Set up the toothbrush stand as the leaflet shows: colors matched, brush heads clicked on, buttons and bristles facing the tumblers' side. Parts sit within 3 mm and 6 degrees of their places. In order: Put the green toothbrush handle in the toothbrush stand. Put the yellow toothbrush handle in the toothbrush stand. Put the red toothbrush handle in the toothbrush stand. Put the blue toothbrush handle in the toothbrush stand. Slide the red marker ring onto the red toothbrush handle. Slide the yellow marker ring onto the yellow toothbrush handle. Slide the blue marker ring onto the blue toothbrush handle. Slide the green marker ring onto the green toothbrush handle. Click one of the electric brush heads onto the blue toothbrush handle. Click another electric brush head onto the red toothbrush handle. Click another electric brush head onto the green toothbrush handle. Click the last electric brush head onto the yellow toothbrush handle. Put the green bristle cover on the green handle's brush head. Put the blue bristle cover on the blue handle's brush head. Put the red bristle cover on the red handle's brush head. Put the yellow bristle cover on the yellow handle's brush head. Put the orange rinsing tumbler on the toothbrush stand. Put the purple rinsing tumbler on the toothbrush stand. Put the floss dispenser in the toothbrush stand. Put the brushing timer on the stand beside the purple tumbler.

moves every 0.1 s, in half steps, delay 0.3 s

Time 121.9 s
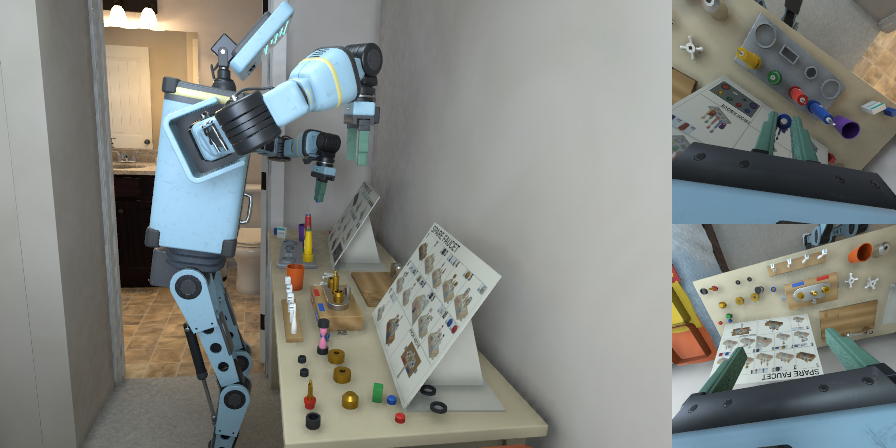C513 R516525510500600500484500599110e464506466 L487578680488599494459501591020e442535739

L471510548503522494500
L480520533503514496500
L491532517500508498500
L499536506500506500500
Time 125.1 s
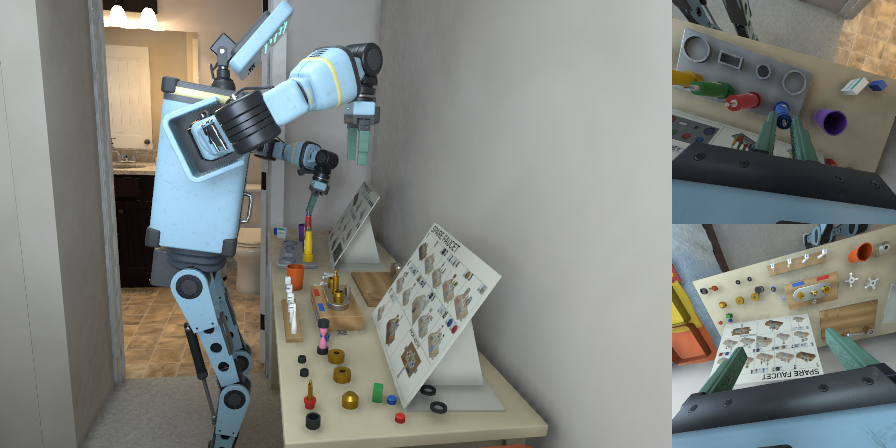C513 R517526510500600500484500599110e464505466 L480594697470595494483501599020e432536742

L500500500
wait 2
L500504500
L498508502500500500515
L498506502500500500514
hold
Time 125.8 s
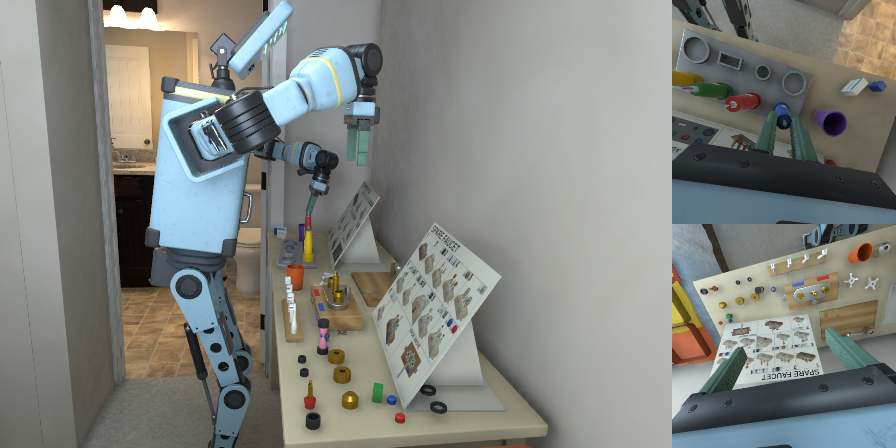C513 R516525510500600500484500599110e464505466 L480594697470595494483501599020e432536742

hold
hold
hold
L500476500500502500500
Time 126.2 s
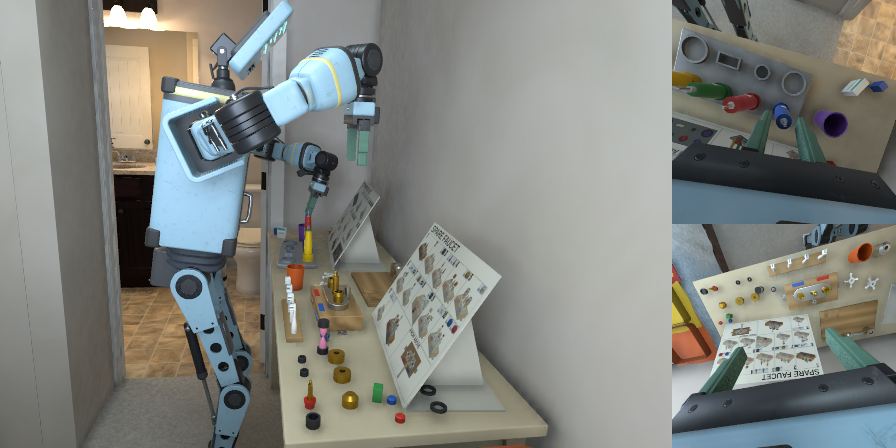C513 R516525510500600500484500599110e464505466 L480595697470595494483501599034e432536742

L504454503500504498500
L515446517501508494500
L525452533502512490500
L533468546502518486500
L540486553501524482500
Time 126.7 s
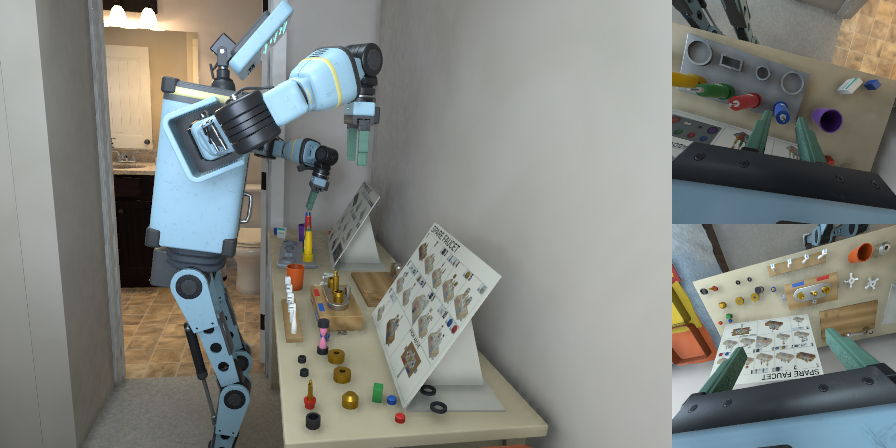C513 R516525510500600500484500599110e464505466 L480588698471596495485501599034e432534743

L550498565501524480500
L559500579501524480500
L564500586499526480500
L566502586497526479500
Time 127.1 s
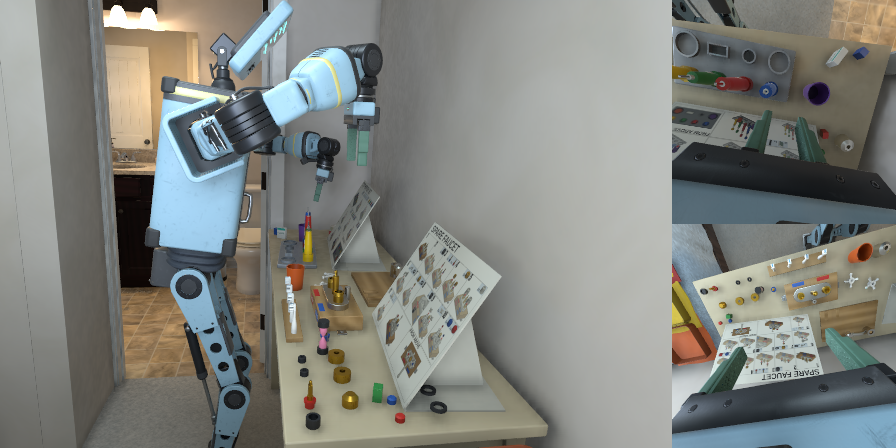C513 R516525510500600500484500599110e464505466 L490583710484599500502500600034e429531744

L566502586497524479500
L566500586497524479500
L565502584495526479500
L561508580494526479500
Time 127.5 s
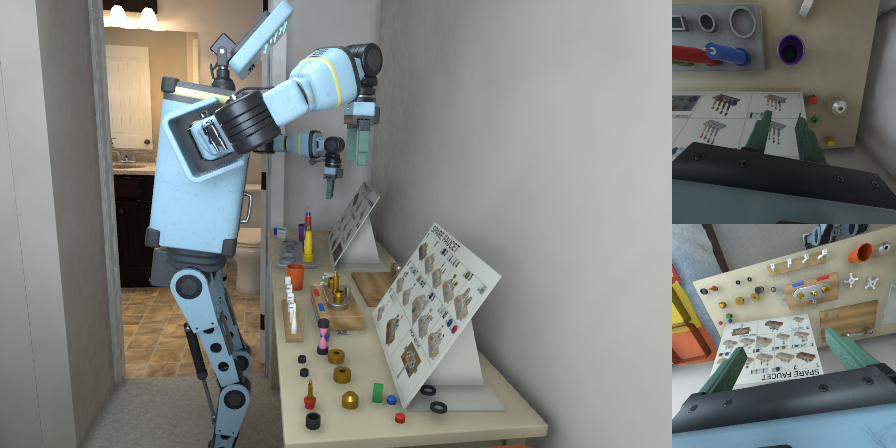C513 R516525510500600500484500599110e464505466 L502583726496600500518501598034e429530744

L553518568494526479500
L546534552494526479500e515508494
L536560539492526478500
L528584527489528480500
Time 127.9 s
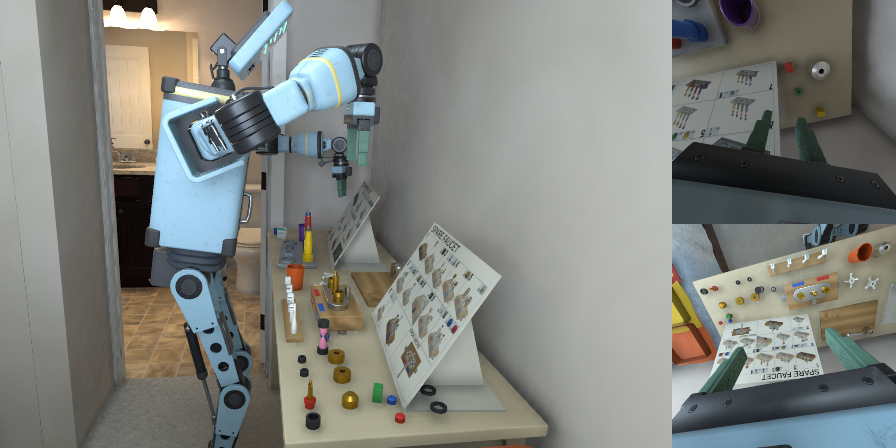C513 R517525510500600500484500599110e464505466 L517585745512599494539501592034e433531743

L516600513489526482500
L510602500489524482500
L505592495491522482500
L503578492490520486500
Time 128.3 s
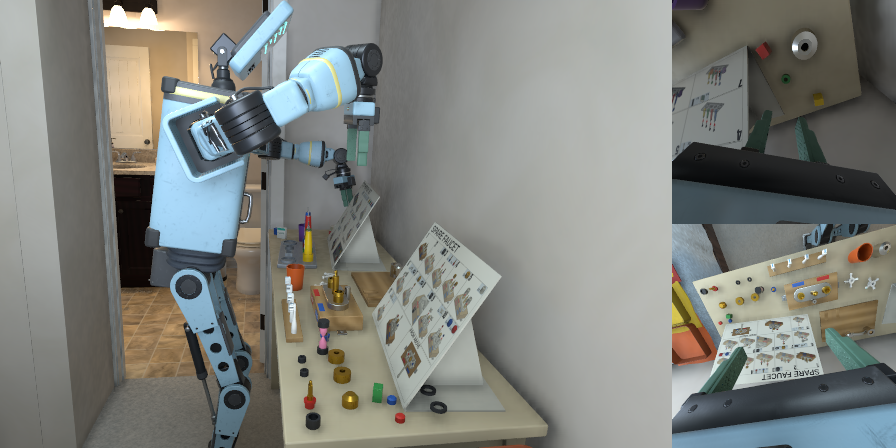C513 R516525510500600500484500599110e464505466 L522598751523596484555501584034e435535741

L501564494493512491500
L501550496
L500528500
hold
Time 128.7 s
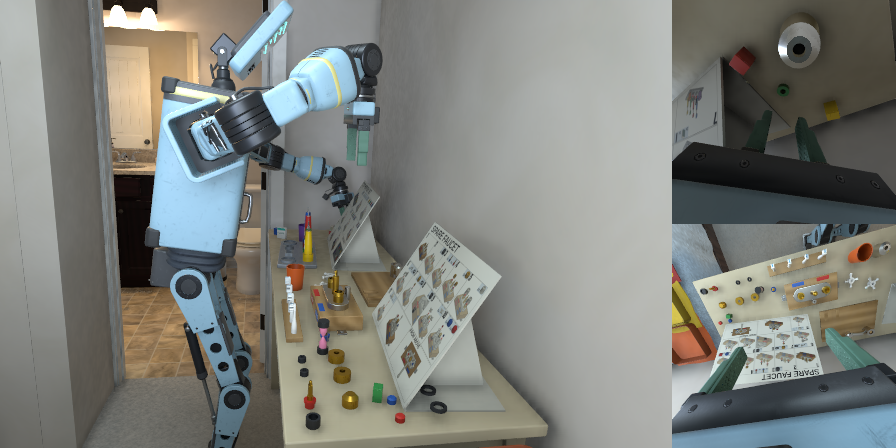C513 R516525510500600500484500599110e464505466 L523616750530592473567500574034e438545737

hold
hold
hold
L495518495
L489534492
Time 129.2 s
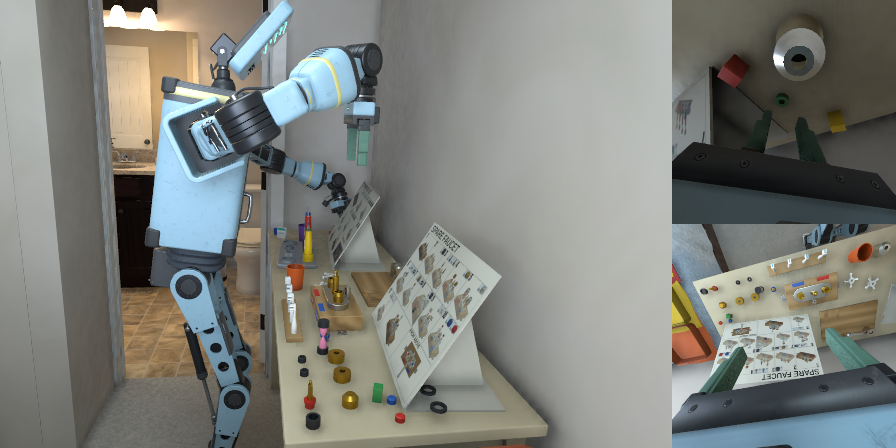C513 R516525510500600500484500599110e464505466 L523621750531591473568500574034e439548735

L491538494500502500500
L496530499
L500518498
L500508500
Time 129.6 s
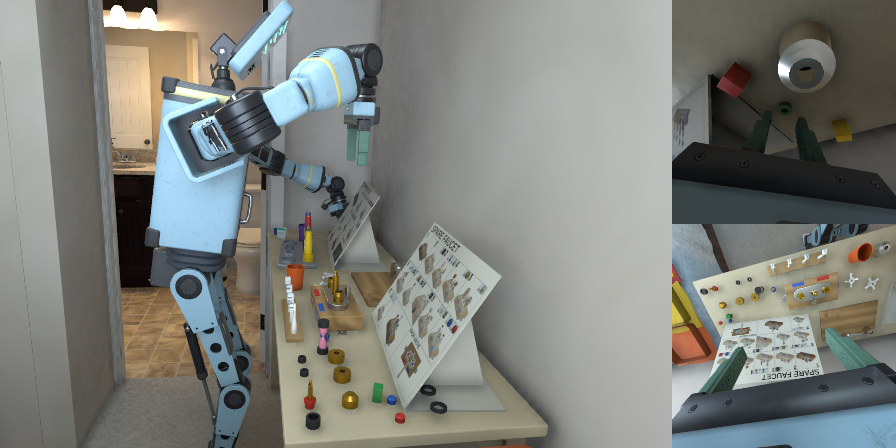C513 R516526510500600500484500599110e464505466 L522627749530591473568500573034e439551734

hold
hold
L500500500500500500466
hold
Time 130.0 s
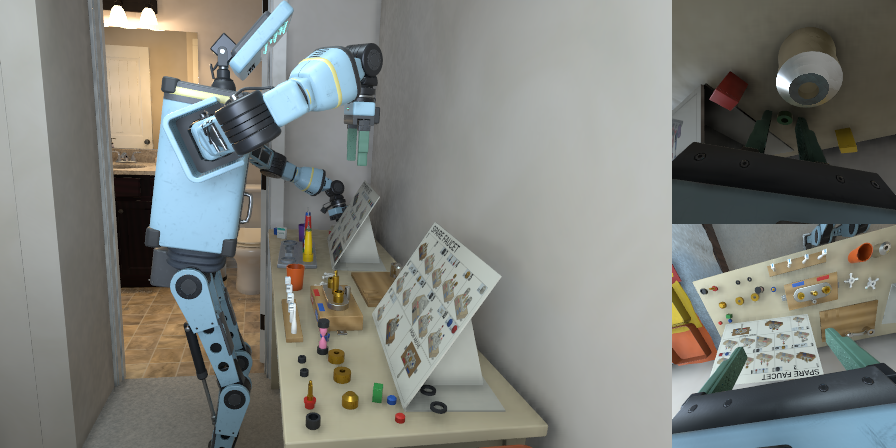C513 R516525510500600500484500599110e464505466 L522629749530591472568500573034e440552733

hold
hold
hold
hold
L500476500
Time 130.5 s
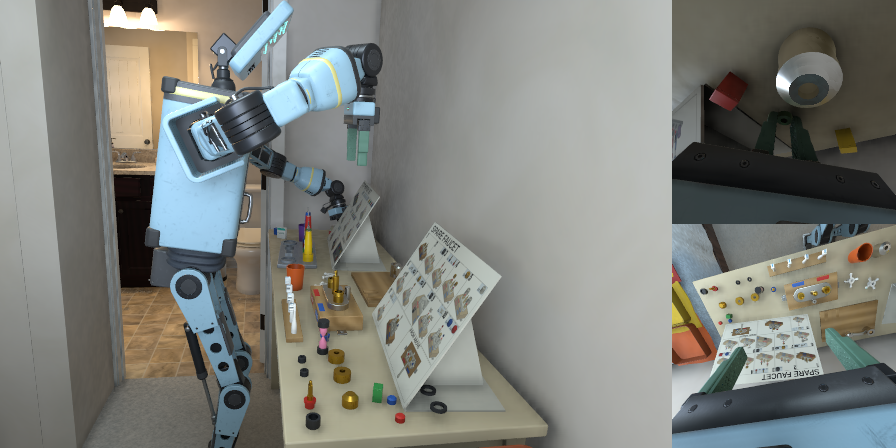C513 R516525510500600500484500599110e464505466 L522629749530591472568500573019e440552733

L496448499e477468527
L482420499
L465408494
L445408491
L431414488498500502500
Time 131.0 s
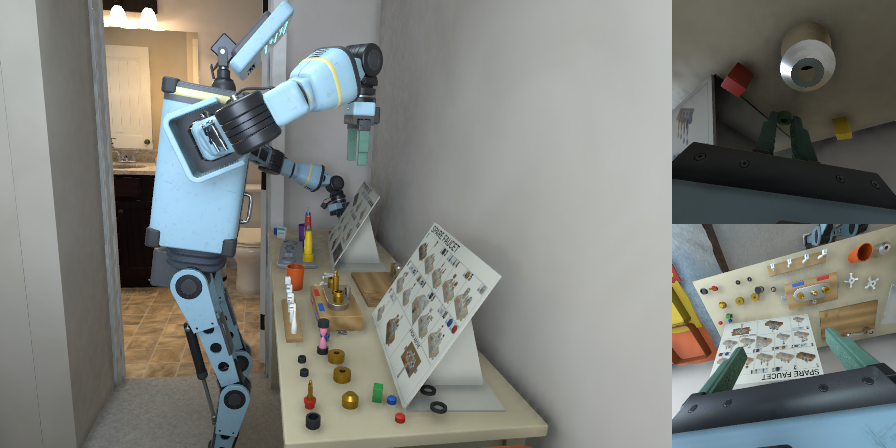C513 R517525510500600500484500599110e464505466 L521622749530591473568499573019e438549736

L425416487
L425418485
L427418486
L429422488
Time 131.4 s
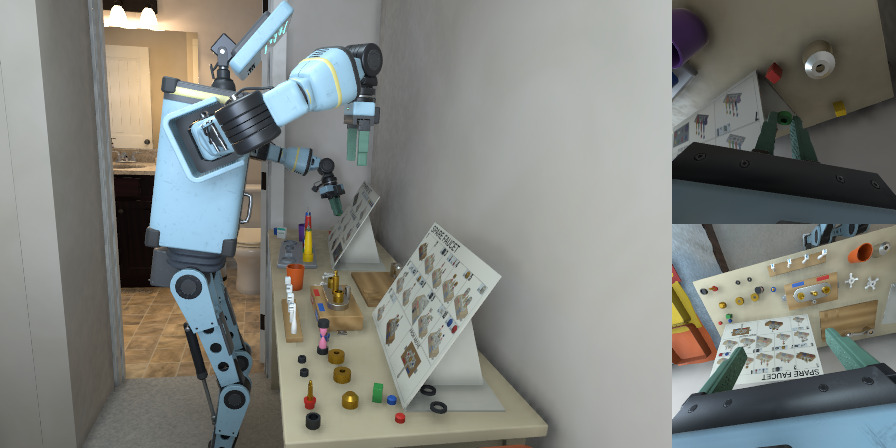C513 R516525510500600500484500599110e464505466 L507601747530591473568499574019e417533746

L443436490
L459456493
L478478496
L494492499
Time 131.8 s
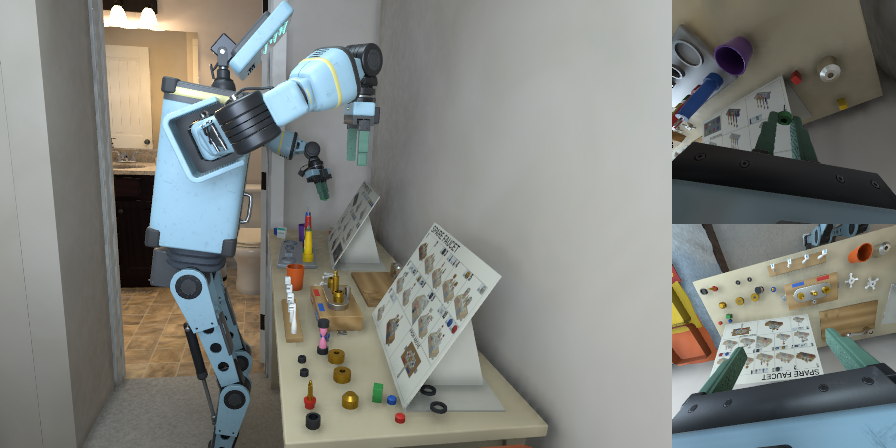C513 R516525510500600500484500599110e464505466 L492584744530591473568499574019e401518748

hold
hold
hold
B500498499
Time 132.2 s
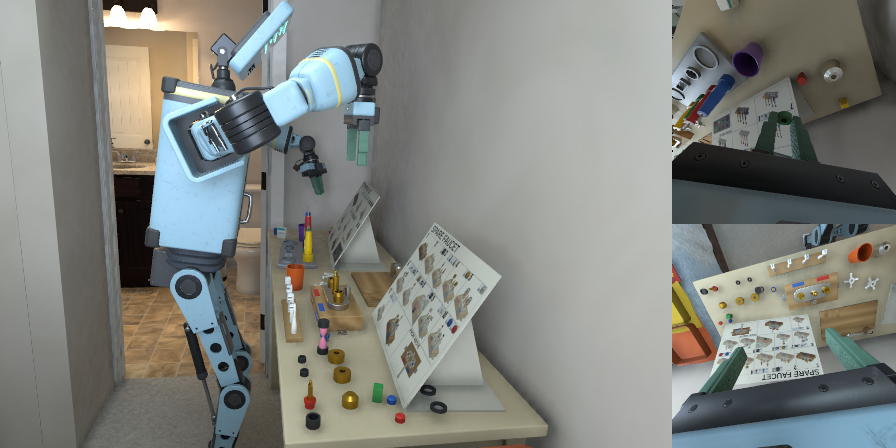C513 R517526510500600500484500599110e464505466 L490582744530591472568500573019e399515748

B499494497
B499490494
B498486491
B498482489
B498478488
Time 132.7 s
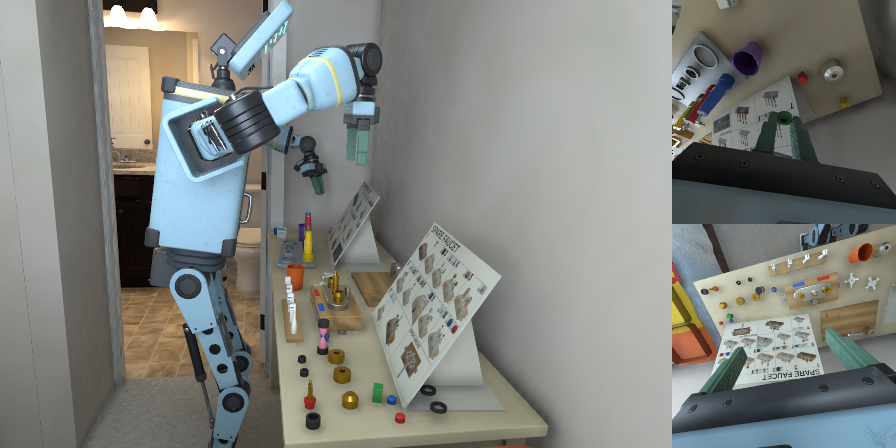C513 R516525509500600500484500599110e463505463 L491582742530591472568500573019e400515746

B497475486
B496472484
B496469482
B496467481
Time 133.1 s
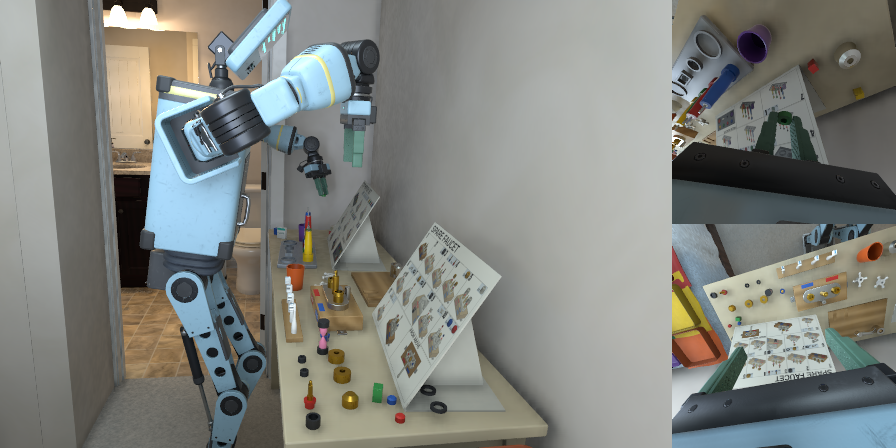C513 R513525497500600500488500599110e458505452 L496582731529591471571500571019e406515737

B496465479
B496464478
B495463478
B495462478
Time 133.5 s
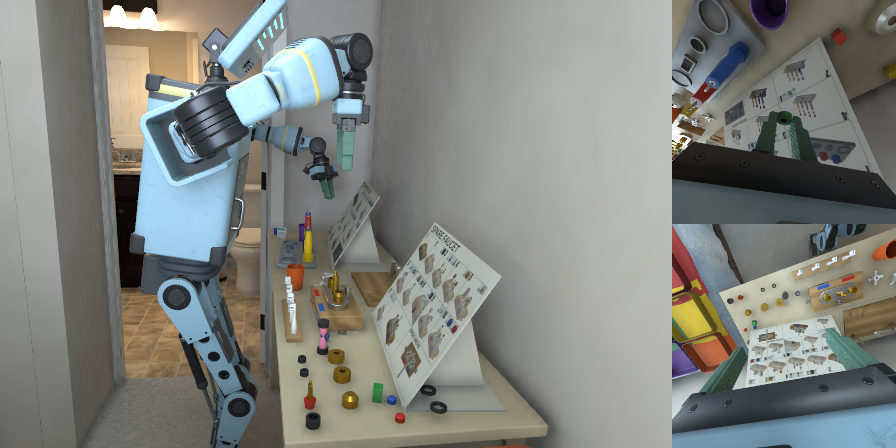C513 R508525481500600500492500600110e452505441 L502582715527591470574500567019e412515727

B495461478
B495461478
B495462478
B495464478
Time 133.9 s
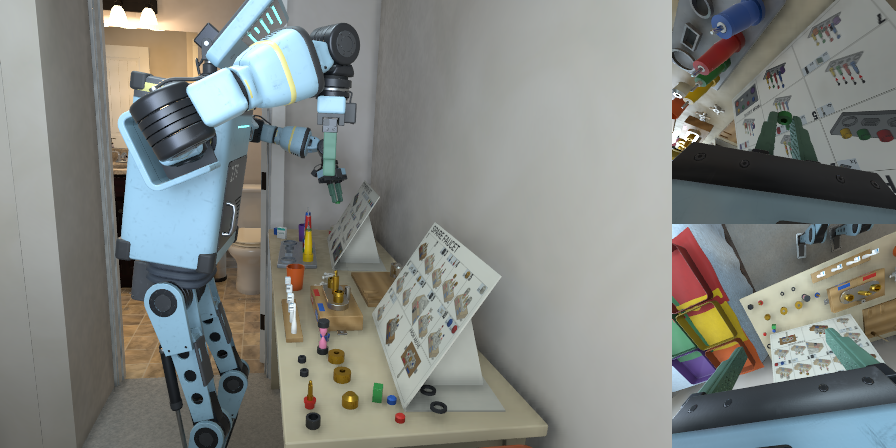C513 R501525459500600500499500600110e442505422 L510582693525591468578500562019e420515711

B496465479
B496467481
B496469482
B497472484
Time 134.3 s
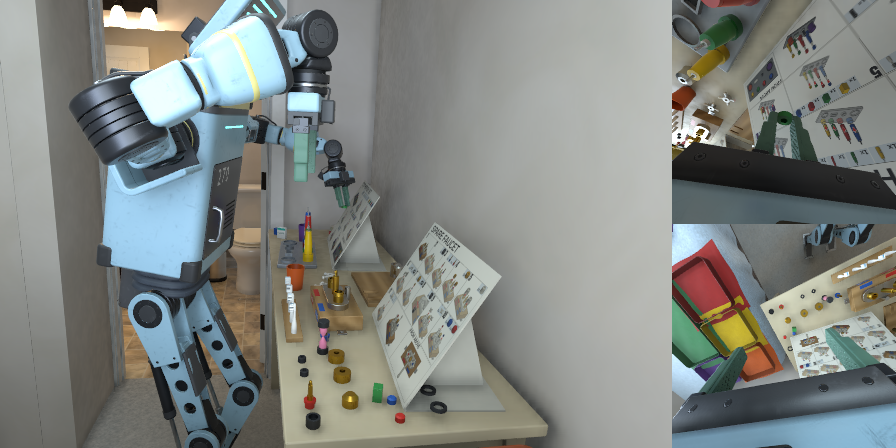C513 R491526436500600500506500600110e430505405 L516582670523591467582500557019e428515694

B497475485
B497479487
B498483490
B499486492
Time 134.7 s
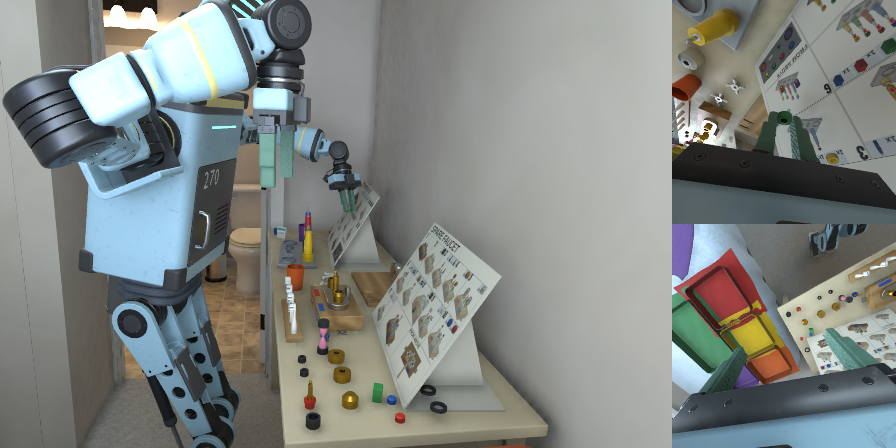C513 R482526419500600500511500599110e420505391 L520581651521591465585500552019e433515680

B499490494
B499494496
hold
hold
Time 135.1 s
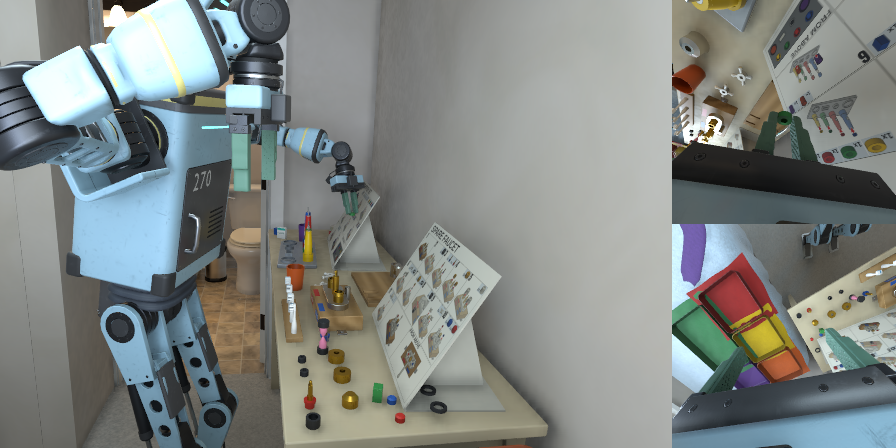C513 R476525408500600500515500599110e412505382 L522582639520591465587500549019e437515670

hold
hold
hold
hold
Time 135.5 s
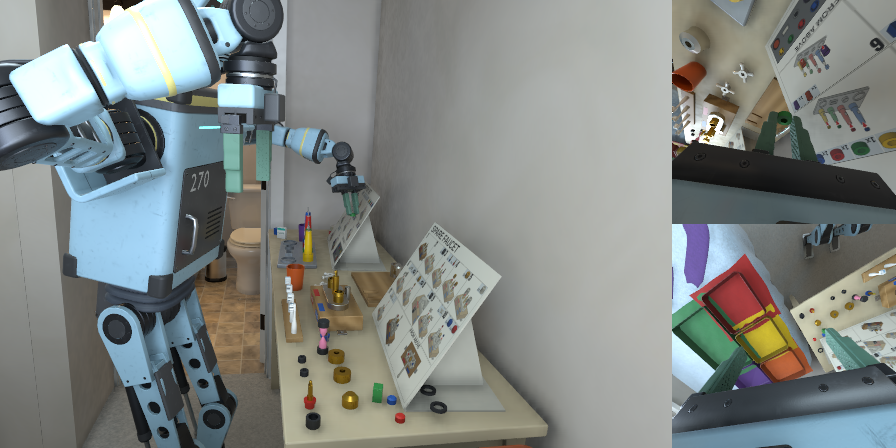C513 R476525408500600500515500599110e412505381 L522582638520591464587500549019e437515670

hold
hold
L485502508502488502500
L468504517505474503500
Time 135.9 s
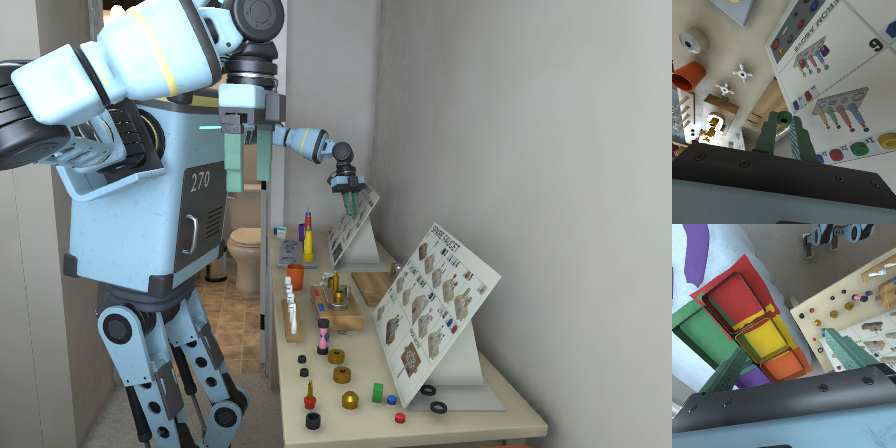C513 R476525407500600500515500599110e412505381 L522582638520591464587500549019e437515669

L457506524507468503500
L451508527507466505500
L451510527505464507500
L451510527505464507500
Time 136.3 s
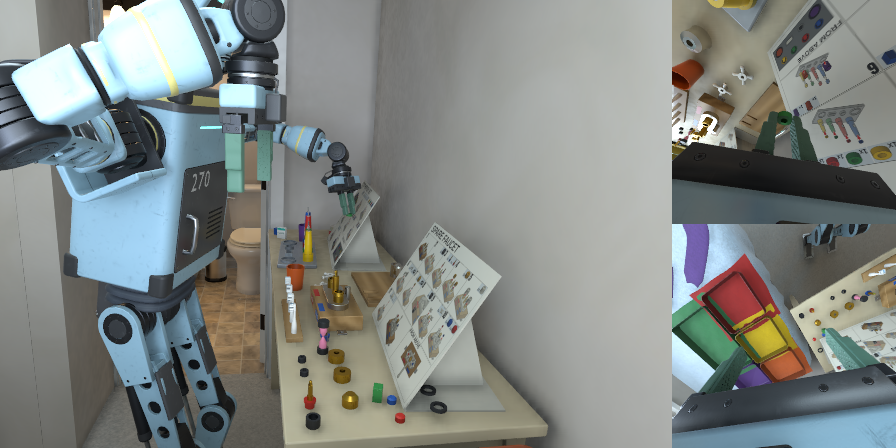C513 R476525407500600500515500599110e412505381 L518582640523592469581500559019e433512670

L451508527505464507500
L452508529505464507500
L452508529505466507500
L452510529505466507500
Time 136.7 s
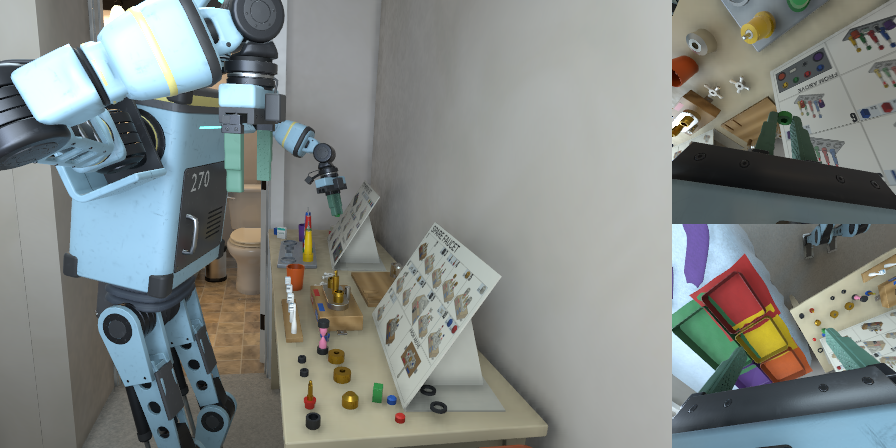C513 R476525407500600500515500599110e412505381 L507584646525595480562500578019e425502670

L452508529503464508500
L449508528503464508500
L449508528503464510500
L451508525501464510500
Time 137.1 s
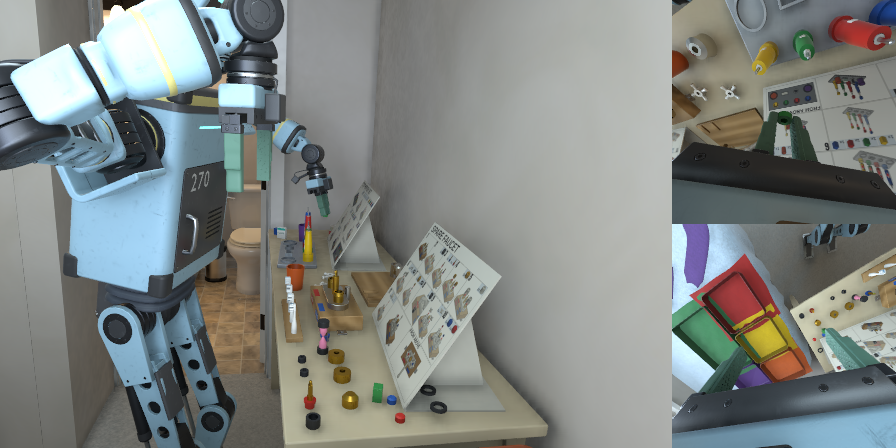C513 R476525407500600500515500599110e412505381 L497586652524597490539500592019e419493668

L459508522501466508500
L466508519501472506500
L475514512501482504500
L483520509
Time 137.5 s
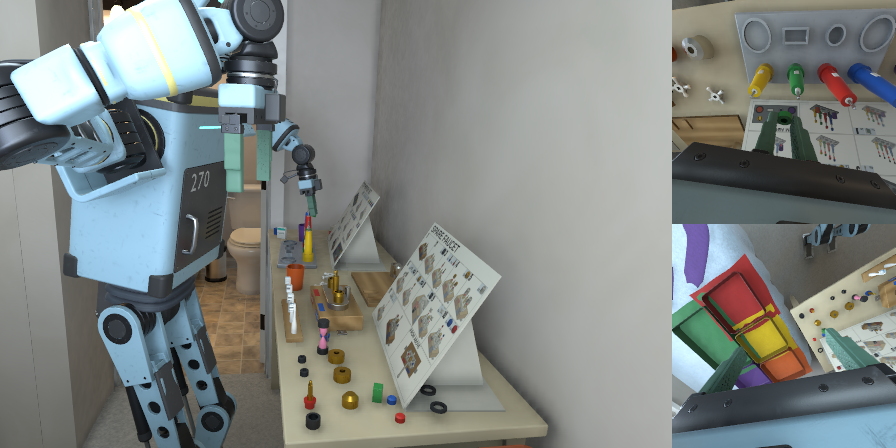C513 R476525407500600500515500599110e412505381 L486588659519598498510500599019e415485665

L492516503
hold
L500500500
hold
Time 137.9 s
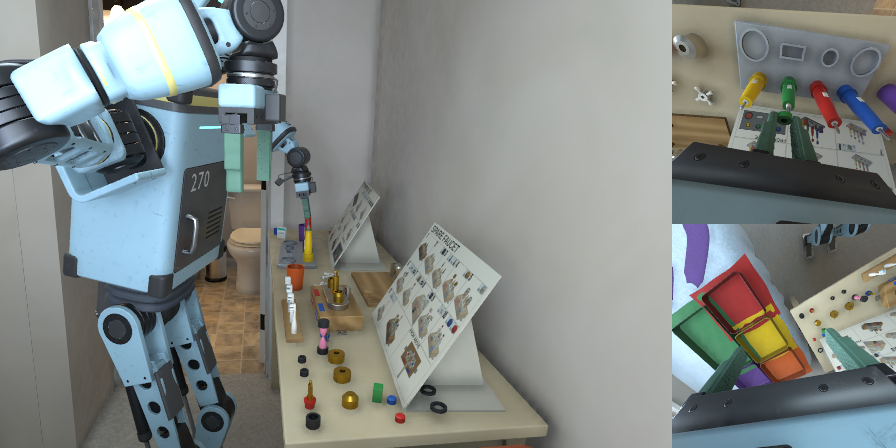C513 R476525407500600500515500599110e412505381 L482591661518598500502500600019e415485665

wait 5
L507504507
L514510512
L511518508
L505522503
L502522502
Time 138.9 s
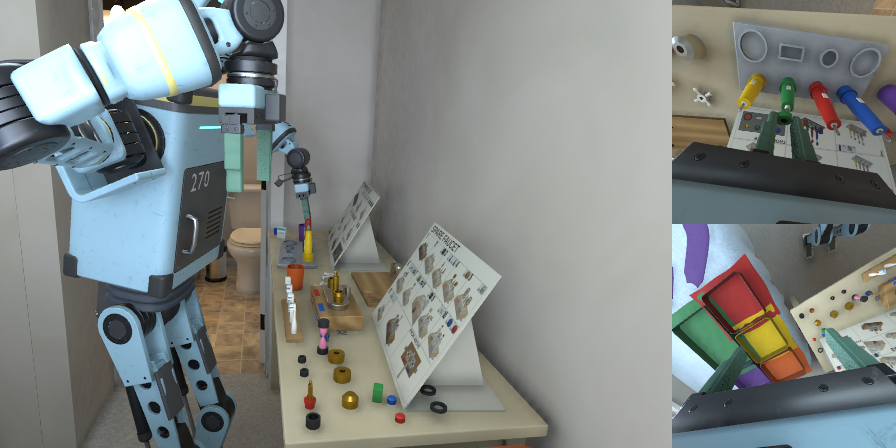C513 R476525407500600500515500599110e412505381 L482592661518598500502500600019e416485665

L504520497
L502516498
L500510500
L496506501
